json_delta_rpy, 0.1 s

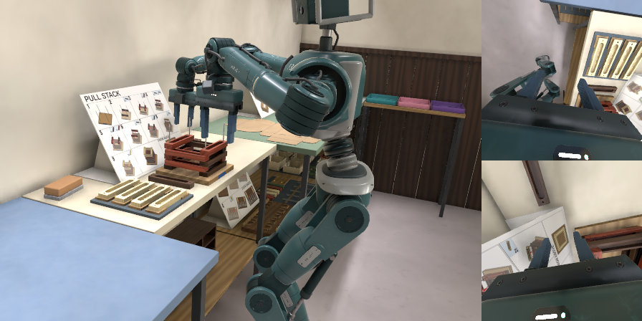R 512 -170 134, 4 0 -100, -96 26 -4, 45. L 290 330 225, 0 0 -100, 93 -37 0, 66. Base. Camera 108 1356 493, 11 -95 -30, -99 -13 6

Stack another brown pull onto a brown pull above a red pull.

{"right": {"position": {"x": -5.3, "y": -18.9, "z": -6.0}, "rotation": {"roll": -0.1, "pitch": -0.5, "yaw": 0.5}}}
